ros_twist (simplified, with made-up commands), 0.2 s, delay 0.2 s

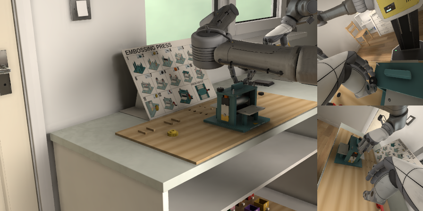R 567 -254 957, 0 0 -100, 50 86 0, 28, tips 15 29 134, 26 73 135, 7 73 135, -11 43 71. L 587 -50 914, 0 1 -100, 76 65 0, 20, tips 15 -32 134, 26 -67 135, 7 -68 134, -12 -46 60. Base. Camera -283 1229 1281, 69 -67 -29, -70 -71 -3

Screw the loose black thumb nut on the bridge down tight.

right_twist: {linear: {x: -0.001, y: 0.002, z: 0.001}, angular: {x: 0.00, y: 0.00, z: 0.00}}
right_gripper: {position: 0.028}
right_thumb: {thumb_x: 0.000, thumb_y: 0.000, thumb_z: 0.000}
right_index: {index_x: 0.000, index_y: 0.000, index_z: 0.000}
right_middle: {middle_x: 0.000, middle_y: 0.000, middle_z: 0.000}
right_ring: {ring_x: 0.000, ring_y: 0.000, ring_z: 0.000}
left_twist: {linear: {x: -0.004, y: 0.001, z: -0.001}, angular: {x: 0.01, y: 0.00, z: 1.97}}
left_gripper: {position: 0.024}
left_thumb: {thumb_x: 0.000, thumb_y: 0.010, thumb_z: -0.001}
left_index: {index_x: 0.000, index_y: -0.012, index_z: 0.000}
left_middle: {middle_x: 0.000, middle_y: -0.010, middle_z: -0.001}
left_ring: {ring_x: 0.000, ring_y: 0.000, ring_z: 0.000}
cmd_vel: {linear: {x: 0.000, y: 0.000}, angular: {z: 0.00}}
